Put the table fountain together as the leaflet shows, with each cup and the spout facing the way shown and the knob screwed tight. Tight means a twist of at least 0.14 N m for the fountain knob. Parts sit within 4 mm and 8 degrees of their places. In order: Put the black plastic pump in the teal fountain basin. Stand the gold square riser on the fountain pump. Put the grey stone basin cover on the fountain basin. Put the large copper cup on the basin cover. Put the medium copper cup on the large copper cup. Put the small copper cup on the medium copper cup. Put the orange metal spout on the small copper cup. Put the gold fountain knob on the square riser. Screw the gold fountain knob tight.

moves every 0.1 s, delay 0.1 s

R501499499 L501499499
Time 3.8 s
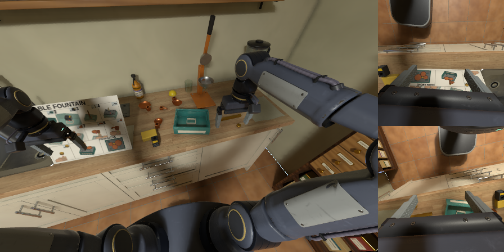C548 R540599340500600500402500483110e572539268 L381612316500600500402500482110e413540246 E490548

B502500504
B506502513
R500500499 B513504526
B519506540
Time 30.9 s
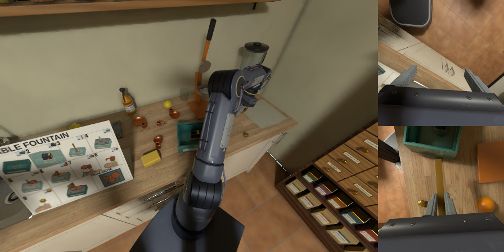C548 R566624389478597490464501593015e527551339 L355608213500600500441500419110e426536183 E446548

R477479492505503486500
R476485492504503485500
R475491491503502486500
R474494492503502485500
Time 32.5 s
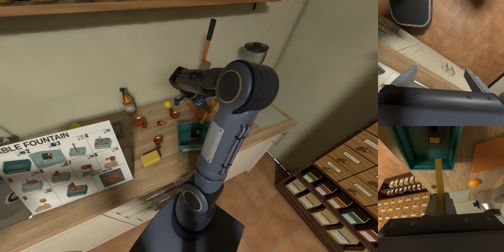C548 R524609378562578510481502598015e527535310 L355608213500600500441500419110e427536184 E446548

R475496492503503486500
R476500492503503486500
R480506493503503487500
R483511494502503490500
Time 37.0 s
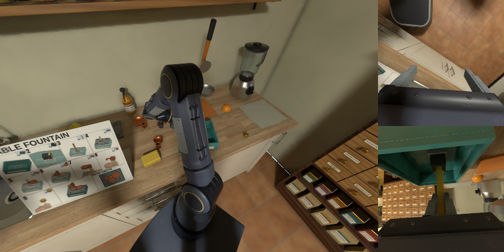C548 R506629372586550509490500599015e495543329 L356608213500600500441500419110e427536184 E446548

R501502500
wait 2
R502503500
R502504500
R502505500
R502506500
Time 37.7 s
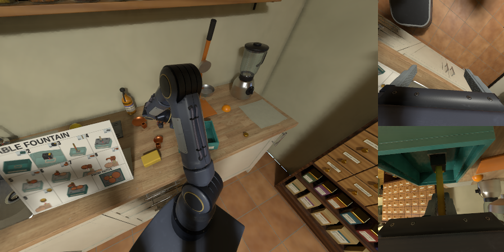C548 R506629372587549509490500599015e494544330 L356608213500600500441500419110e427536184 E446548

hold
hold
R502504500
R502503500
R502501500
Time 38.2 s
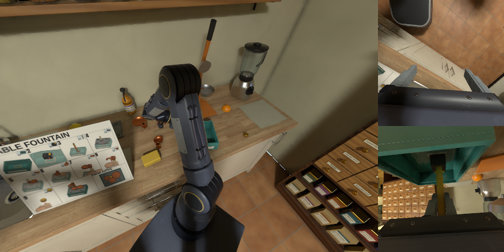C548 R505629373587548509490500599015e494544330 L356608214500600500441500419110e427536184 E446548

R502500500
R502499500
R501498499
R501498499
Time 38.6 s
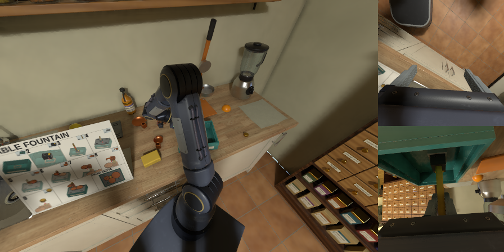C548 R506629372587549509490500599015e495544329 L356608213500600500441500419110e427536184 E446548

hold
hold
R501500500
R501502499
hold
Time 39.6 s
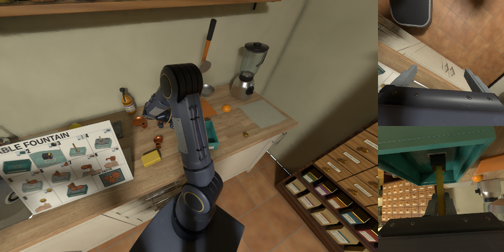C548 R506629372586550509490499599015e495544329 L356608213500600500441500419110e427536184 E446548

R501501500500500500540
R501500499500500500540
R501499499500500500526
hold
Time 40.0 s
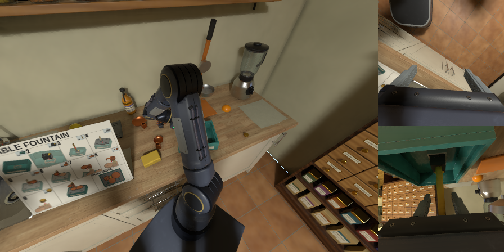C548 R506629372586549509490500599055e495544329 L356608213500600500441500419110e427536183 E446548

hold
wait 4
R499499499
R496498499
R491496498
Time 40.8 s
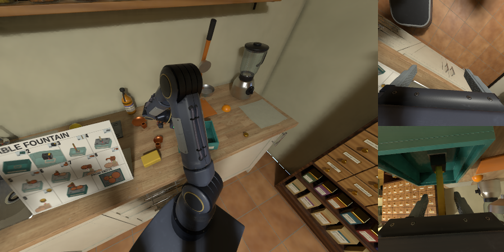C548 R505629372586549509489500599059e494544329 L356608213500600500441500419110e427536184 E446548

R486495497
R480494497500500502500
R475494498499499505500
R473496499498498508500
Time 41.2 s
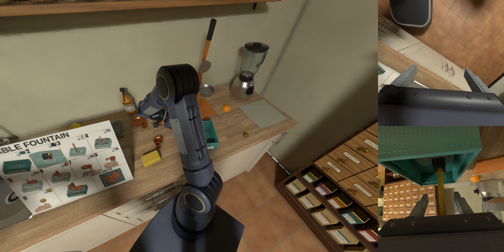C548 R498627371585551509489500599059e492544328 L356608213500600500441500419110e427536184 E446548

R471499500498497510500
R469501501497497513500
R468503501496497515500
R467504502497496517500
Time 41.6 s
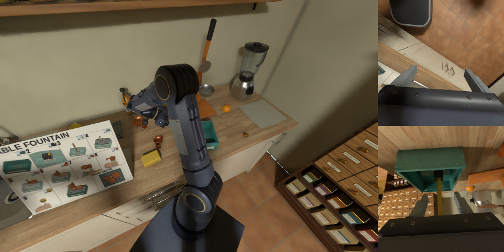C548 R485627372576565510485502599059e492543327 L356608213500600500441500419110e427536184 E446548

R467504502497496517500
R467504502496496517500
R467504503496496517500
R467504502497496517500
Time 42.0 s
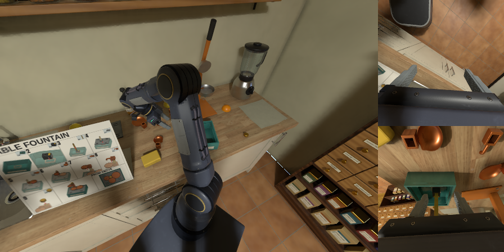C548 R470629373557581510479502598059e493543327 L356608213500600500441500419110e427536184 E446548

R467503501497496517500
R465502500496496517500
R465502501496496517500
R463502501496496516500
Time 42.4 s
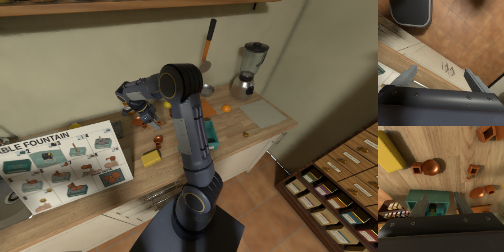C548 R456630373535593508473502596059e494543328 L356608213500600500441500419110e427536184 E446548

R460503501496496516500
R457504500496496516500
R456505500495496516500
R454505499494497516500
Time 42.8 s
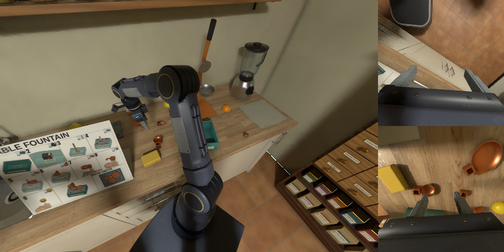C548 R438631374513599504467501594059e493545330 L356608213500600500441500419110e427536184 E446548

R454505500494497516500
R454504498494497515500
R454504496494496515500
R454504497495497515500
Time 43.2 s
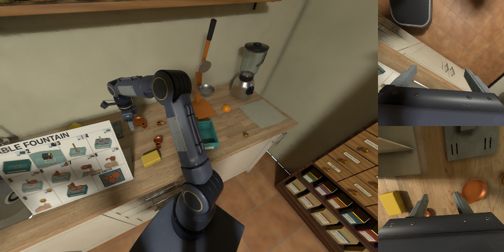C548 R418634373491599495463501593059e487550335 L356608213500600500441500419110e427536183 E446548

R453505498495497515500
R457505499495497513500e485522516
R461506500496498510500e484523515
R466507502497499508500
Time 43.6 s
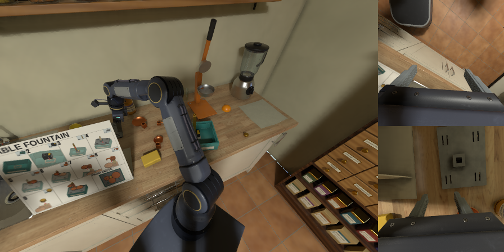C548 R399636373473595487458501591059e481558341 L356608213500600500441500419110e427536183 E446548

R469509503498499506500
R472510505498500505500
R473510505499500504500
R475510505499500503500
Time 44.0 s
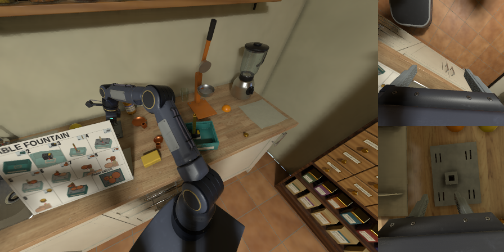C548 R386640375465592483458501591059e474567345 L356608213500600500441500419110e427536183 E446548

R475510504499500503500
R479508504499500503500
R484506503499500503500
R489503502
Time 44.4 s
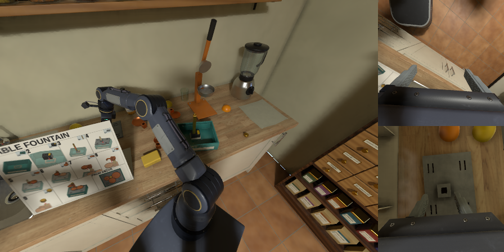C548 R376644377462591482457500590059e465578346 L356608213500600500441500419110e427536183 E446548

R493501501
R497500500
hold
hold
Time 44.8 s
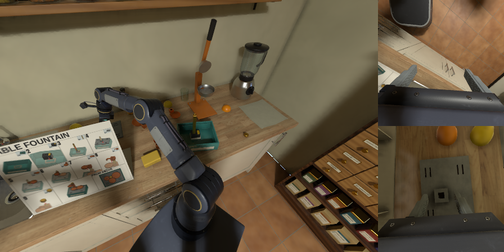C548 R373645377461590481457500590059e462582345 L356608213500600500441500419110e427536183 E446548

hold
R502501500
R501503499500500501500
R501507499
R501510499
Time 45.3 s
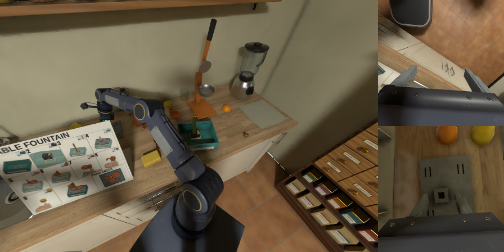C548 R373646377461590481457500590059e462582346 L356608213500600500441500419110e427536183 E446548

R501513499
R501515500
R501514500
R502512499
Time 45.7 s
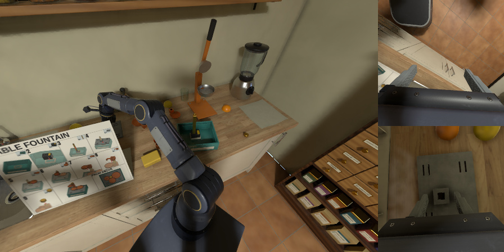C548 R373652377461590481457500590059e462584346 L356608213500600500441500419110e427536183 E446548

R501508499500500501500
R501505499
hold
hold
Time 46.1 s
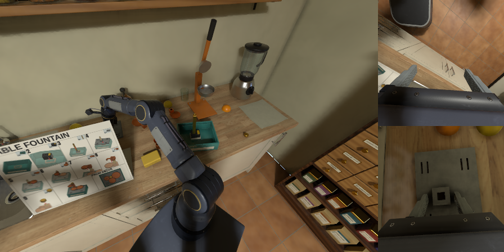C548 R373656377460590481457500590059e462585347 L356608213500600500441500419110e427536183 E446548

R501499500
hold
R501499500500500500460
R501499499500500500460
R501499499500500500460
hold
R501499500500500500460
R501499500500500500460
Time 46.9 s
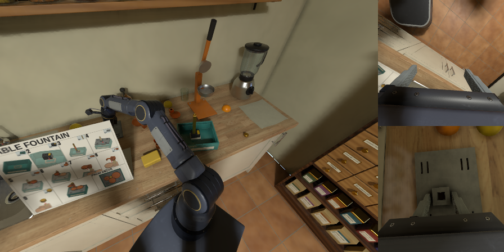C548 R373655377460590481457500590041e462585347 L356608213500600500441500419110e427536183 E446548

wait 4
R501498499
R501495498
R502490497
R502485497
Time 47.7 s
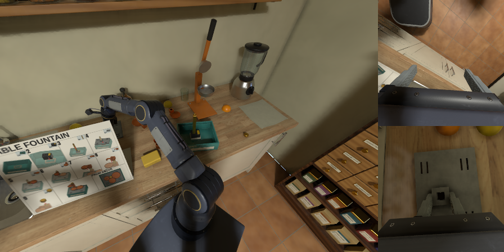C548 R373655377460590481457500590038e462585347 L356608213500600500441500419110e427536183 E446548

R503481497500500501500
R504477496
R507476496
R511478496500500501500
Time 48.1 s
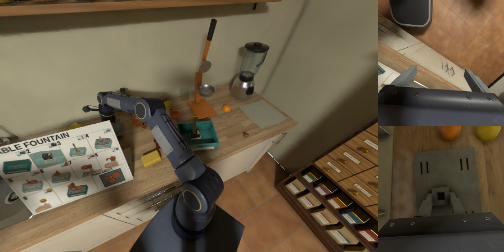C548 R374649375460590481457500590038e464580346 L356608213500600500441500419110e428536183 E446548

R516481496
R521483496500500501500
R527485497
R531488497
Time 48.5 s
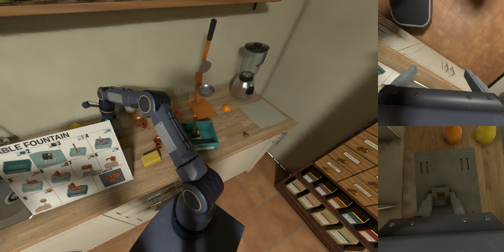C548 R380641374459589481457500590038e470572345 L356608213500600500441500419110e427536183 E446548

R532489497
R532489497e528483501
R533488497
R534488497
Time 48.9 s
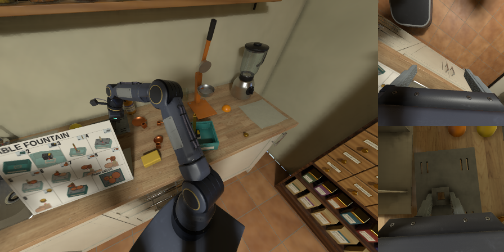C548 R393637373459589481457500590038e482562345 L356608213500600500441500419110e427536183 E446548

R536486498500498501500
R536486498500497500500
R537485501500497500500
R538484502500496500500
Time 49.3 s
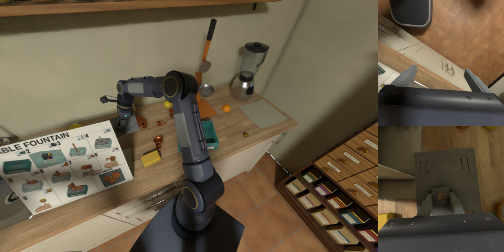C548 R407632372459589481455499589038e494555343 L356608213500600500441500419110e427536183 E446548

R539484503500496500500
R539485503500496500500
R538485504500496500500
R538485504500495500500
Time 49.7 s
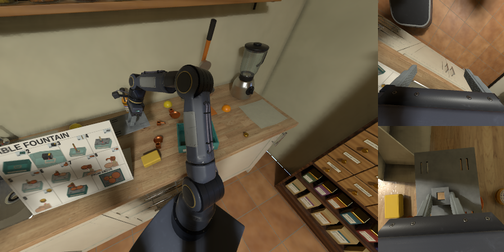C548 R423626373461589478450499587038e505549339 L356608213500600500441500419110e427536183 E446548

R537485503499496500500
R535486503500496500500
R531487502500497500500
R525489500500497501500
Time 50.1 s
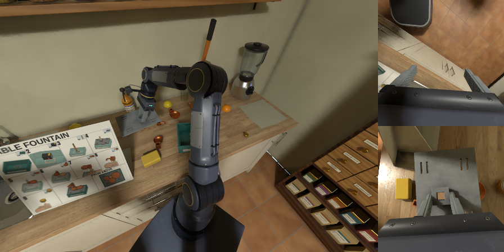C548 R438620375462589476445500584038e513546335 L356608213500600500441500419110e427536183 E446548

R518493500
R512495500500499500500
R506497500
hold
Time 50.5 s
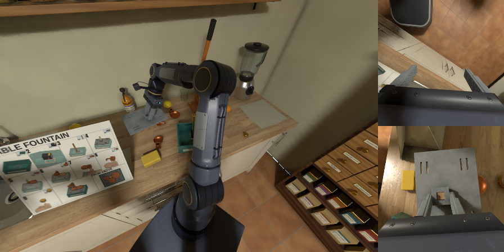C548 R446618375463589475443499582038e517544332 L356608213500600500441500419110e427536183 E446548

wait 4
R500498499
hold
hold
hold
R503497498500498501500
R505495496500496501500
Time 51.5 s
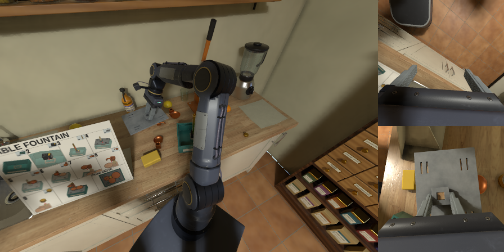C548 R446618375463589475443500582038e517544332 L356608213500600500441500419110e427536183 E446548

R509492494500493500500
R512489492500490500500
R515486490500487500500
R518484488500485501500
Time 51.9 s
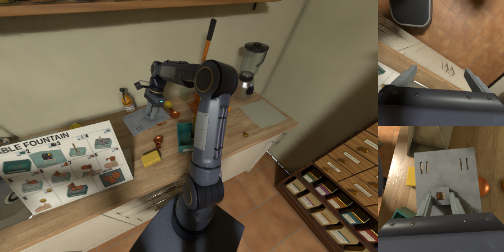C548 R449615373466589471435500576038e518543331 L356608213500600500441500419110e427536183 E446548

R520483487500484501500
R521483488500483500500
R520482488500482500500
R519483489500483500500
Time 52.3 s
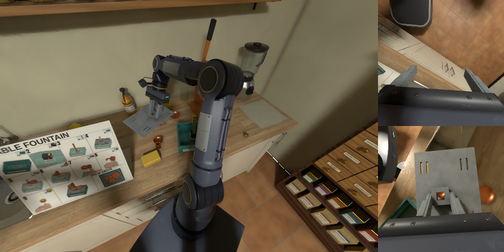C548 R457609368473589464419499558038e520542328 L356608213500600500441500419110e427536183 E446548

R520484489500483500500
R521485490500483500500
R520488491500483500500
R518491492500483500500
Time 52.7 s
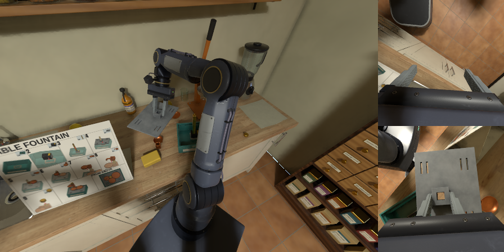C548 R465602364484590459407499536038e521540325 L356608213500600500441500419110e427536183 E446548

R519494493500482500500
R519497495500483501500
R518498496500483501500
R518498496500483500500
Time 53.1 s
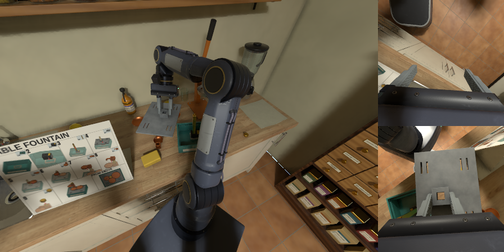C548 R473600361494590456401499511038e522540324 L356608213500600500441500419110e427536184 E446548

R518498495500483500500
R519499495500483500500
R520498496500483500500
R519498496499483500500
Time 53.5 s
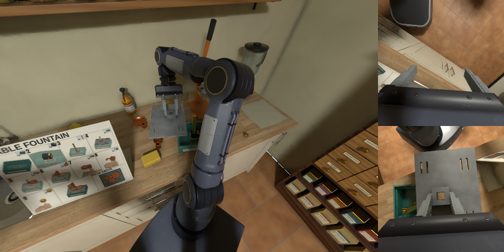C548 R480600360505590456401499485038e523539322 L356608213500600500441500419110e427536183 E446548

R518498497499483500500
R517499497500483500500
R516499499500483500500
R514499500500482500500
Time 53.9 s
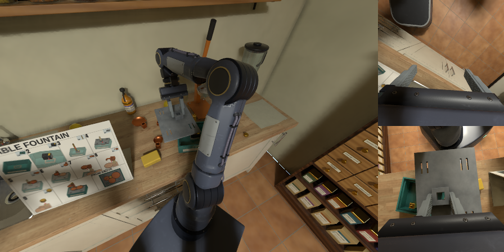C548 R488600359516590459408499461038e524538320 L356608213500600500441500419110e427536184 E446548

R512499503500482500500
R511499504500483500500
R510499505500483500500
R510499506500483500500
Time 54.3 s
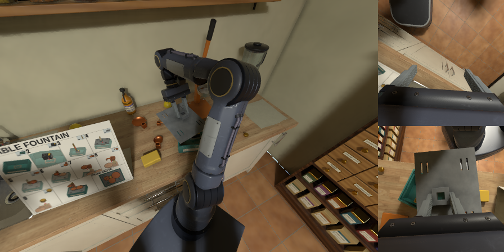C548 R493601360526590465421499439038e525538318 L356608213500600500441500419110e427536184 E446548

R509499506500483500500
R509499506500483500500
R508498506500483500500
R508498506500483500500
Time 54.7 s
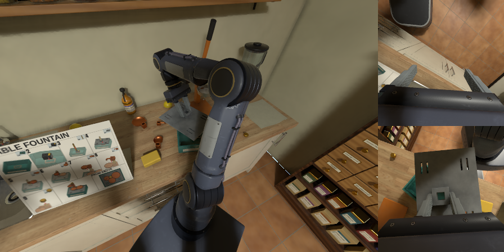C548 R497601363534590473439499420038e525537318 L356608213500600500441500419110e427536184 E446548

R508499506500483500500
R508499506500482500500
R509499507500482500500
R509499506500483499500
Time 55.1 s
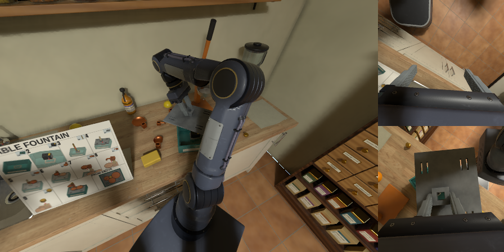C548 R500601366540590483462499407038e526537316 L356608213500600500441500419110e427536184 E446548

R508500506500483499500
R507499506500483500500
R508499507500483500500
R508500506500485500500
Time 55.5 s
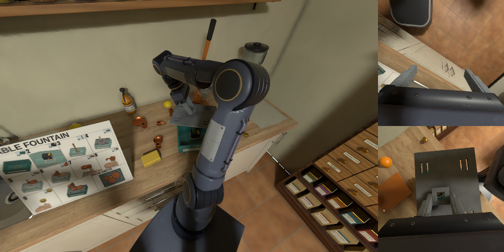C548 R503601369543590494487499401038e527536313 L355608213500600500441500419110e427536184 E446548

R507502505500487500500
R505503503500489500500
R504504501500493500500
R502506500500496500500
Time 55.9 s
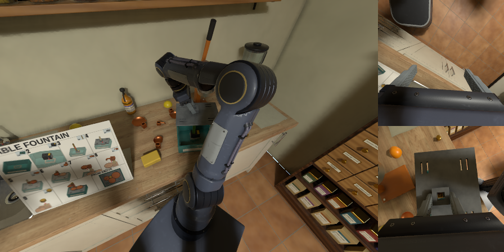C548 R506603371543590503507500400038e528535309 L355608213500600500441500419110e427536184 E446548

R501507500
R501508500500499499500
R501507500
R500506499
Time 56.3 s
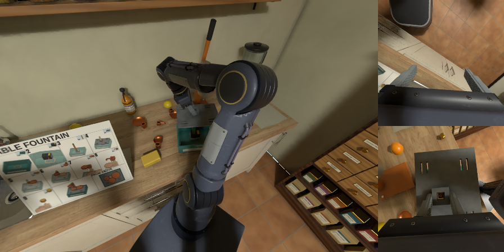C548 R506606372544590505511500401038e528535309 L355608213500600500441500419110e427536184 E446548

R500503499
R501501499
hold
hold
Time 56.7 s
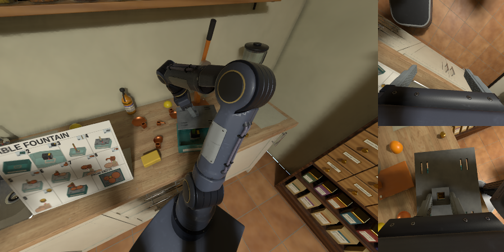C548 R506608372544590505511500401038e528535310 L356608213500600500441500419110e427536184 E446548

hold
R500499499
R500500499
R500501499
R501501499
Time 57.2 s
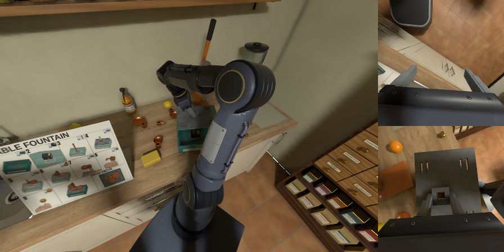C548 R506609372544590505511500401038e527535310 L355608213500600500441500419110e427536184 E446548

R502502500500500499500
R502503500
R501505499
R501505499
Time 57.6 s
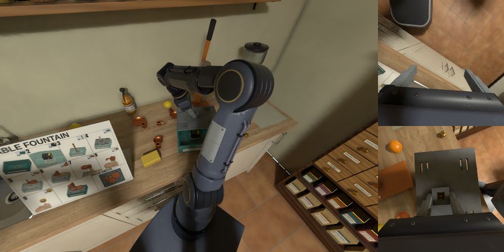C548 R506611372544590505511499401038e527535311 L355608213500600500441500419110e427536184 E446548

R501507499
R501508499
R501511499
R500512499
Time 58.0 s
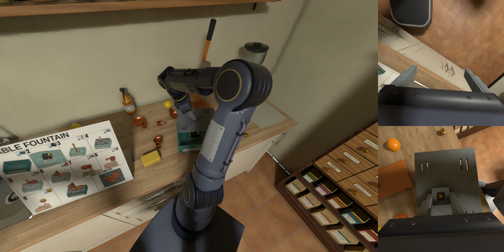C548 R506615372544590505511500401038e527536312 L355608213500600500441500419110e427536184 E446548

R501514499
R501515498
R502516498
R501517499
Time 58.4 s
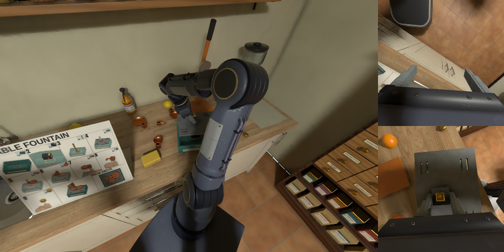C548 R506621372544590505511499401038e526536314 L356608213500600500441500419110e427536184 E446548

R501519499e501505511
R501519498
R501519498
R500518499
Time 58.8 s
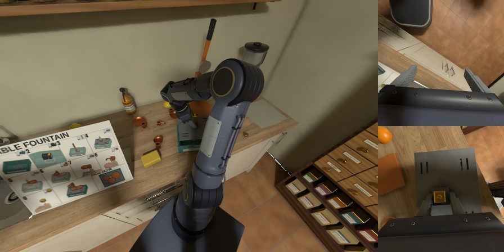C548 R507630371544590505511499401038e526538318 L356608213500600500441500419110e427536184 E446548

R500516499
R500513499
R500509500
R500506499
